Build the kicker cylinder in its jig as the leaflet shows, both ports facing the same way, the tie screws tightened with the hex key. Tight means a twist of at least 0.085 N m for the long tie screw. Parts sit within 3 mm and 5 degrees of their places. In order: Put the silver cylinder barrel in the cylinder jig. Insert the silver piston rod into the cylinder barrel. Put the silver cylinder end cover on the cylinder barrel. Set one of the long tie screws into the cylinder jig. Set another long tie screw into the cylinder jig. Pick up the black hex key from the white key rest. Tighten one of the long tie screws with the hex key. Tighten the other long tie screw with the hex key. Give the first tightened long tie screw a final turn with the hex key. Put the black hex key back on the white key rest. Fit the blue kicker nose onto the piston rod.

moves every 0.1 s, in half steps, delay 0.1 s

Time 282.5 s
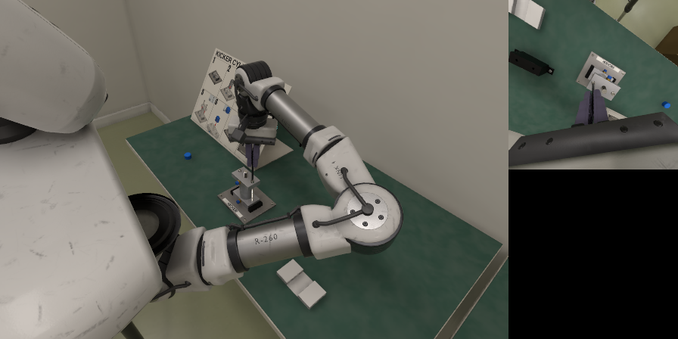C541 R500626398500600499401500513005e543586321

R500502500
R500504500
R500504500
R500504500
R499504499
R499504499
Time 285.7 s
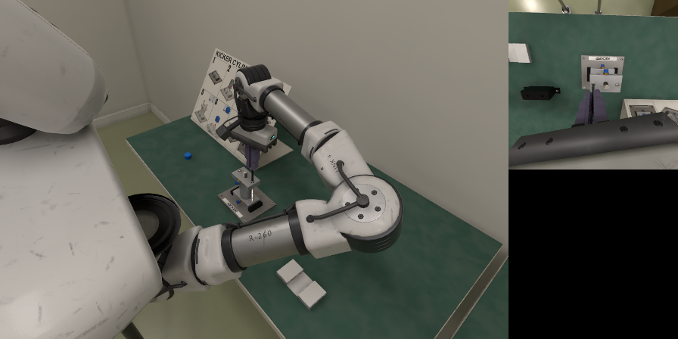C541 R499628398499600500420500560005e540579318

R501502501500514500500e500500500
R501502501500514500500e506512503
R501502501500514500500e507516504
R500502500501514499500e506514503
R500502500501514499500
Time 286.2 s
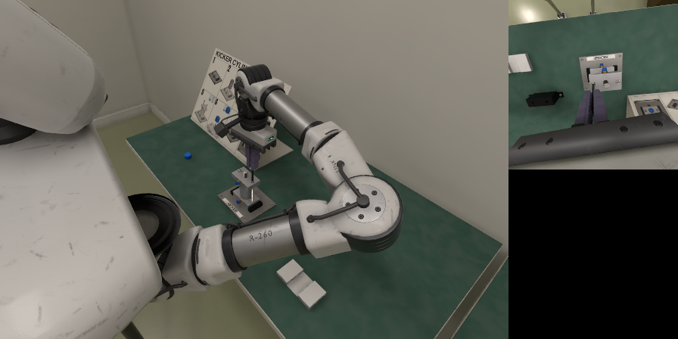C541 R500628398499600499429500570005e540580318

R501502501500514500500
R500502500500514500500
R500502500501514499500
R500502500500512500500
R500502500500514500500
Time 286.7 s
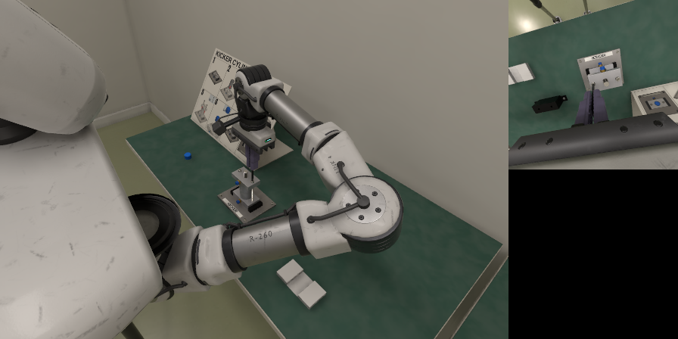C541 R499628398499600500439500579005e540580318

R500500500500514500500
R501500501500514500500
R501500501500514500500e501504501
R501500501500514500500e506512503
R500500500501512499500e507514504
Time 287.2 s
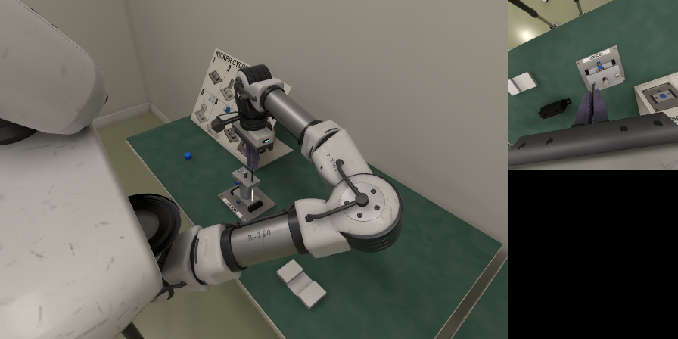C541 R499628398499600499449500586005e540579318

R500500500501512499500e507514502
R501500501500514500500
R500502500500514500500
R500500500501514499500
R500500500501514499500
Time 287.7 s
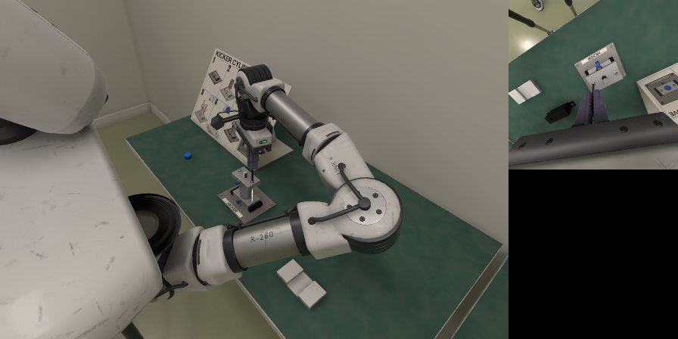C541 R500628398499600499461500592005e541581318

R501500501500514500500
R501500501500514500500
R501500501500514500500
R500500500501514499500
R500500500501514499500e500502500
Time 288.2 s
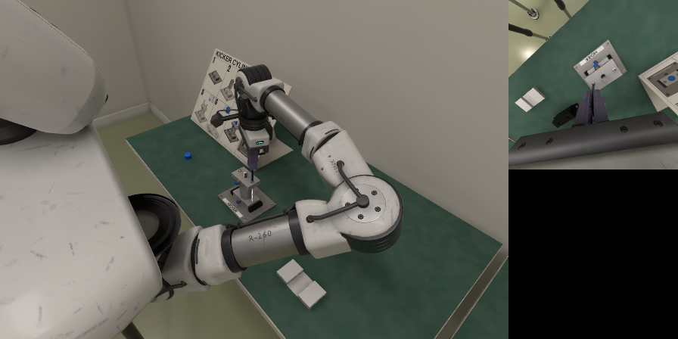C541 R500628398499600500473500596005e540579318

R501500501500514500500e504510504
R501500501500512500500e507516507
R501500501500512500500e507514504
R500500500501514499500
R500502500501514499500
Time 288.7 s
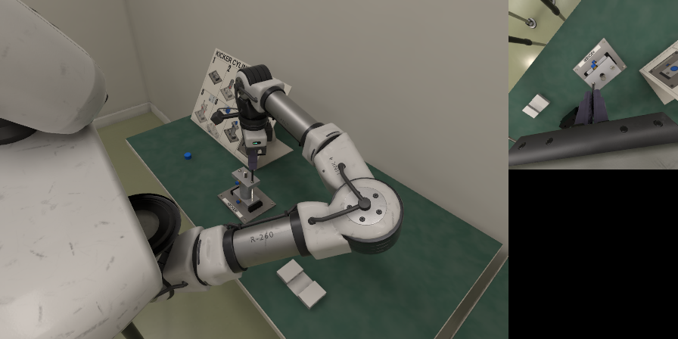C541 R500628398499600500486500599005e541581319

R500502500501514499500
R500500500500514500500
R500500500500514500500
R500500500500514500500
R500500500500514500500
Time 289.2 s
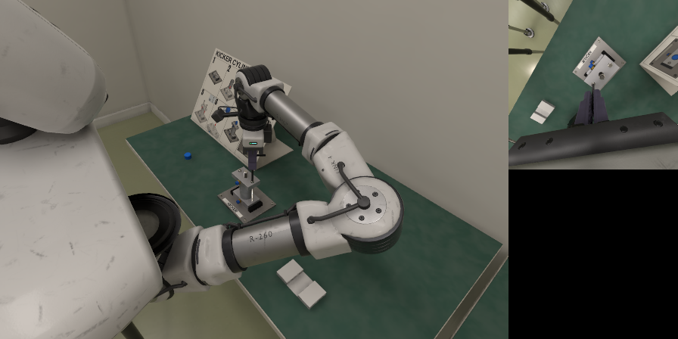C541 R500628398499600500499500600005e540580318

R500500500500514500500
R500500500500514500500e503506503
R500500500500512500500e506514506
R500500500500512500500e507518507
R500500500500514500500
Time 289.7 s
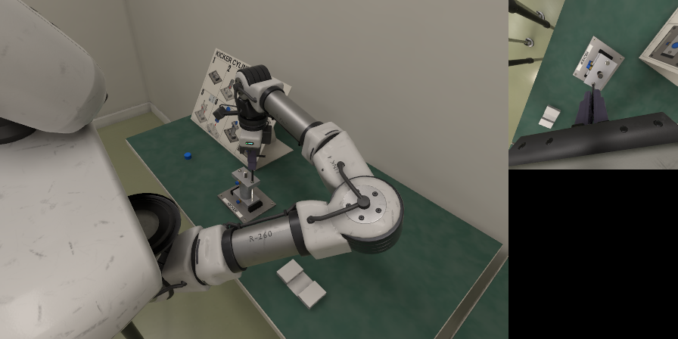C541 R500628398499600500512500599005e540580318

R500500500500514500500e501504501
R500500500500514500500
R500500500500514500500
R500500500500514500500
R501500501500514500500
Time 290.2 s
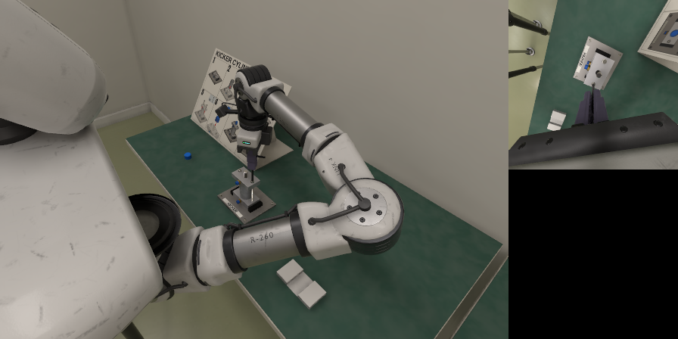C541 R500628398499600500525500597005e541581318

R501500501500514500500
R501500501500514500500
R500500500501514499500
R500502500501514499500e503504500
R501502501500512500500e507514504
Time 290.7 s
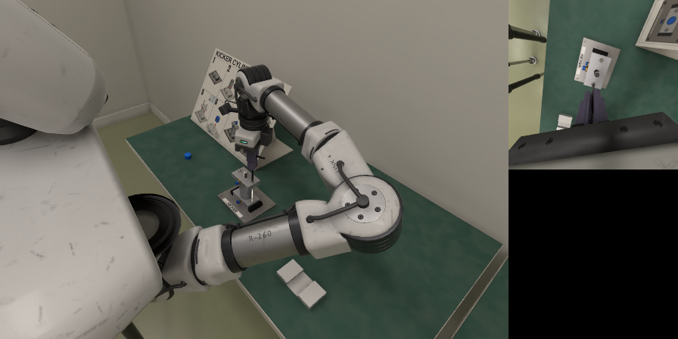C541 R500628398499600500538500593005e540579317

R501500501500512500500e506514506
R501500501500514500500e506514503
R500500500501514499500
R500500500501514499500
R501500501500514500500
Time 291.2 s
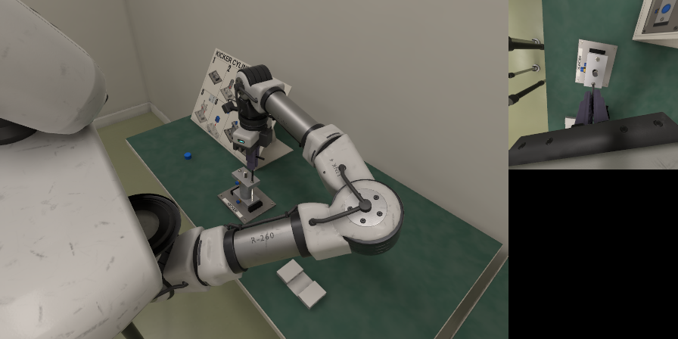C541 R500628398499600500549500587005e541582318

R501500501500514500500
R501500501500514500500
R500500500501512499500
R500500500501508499500
hold
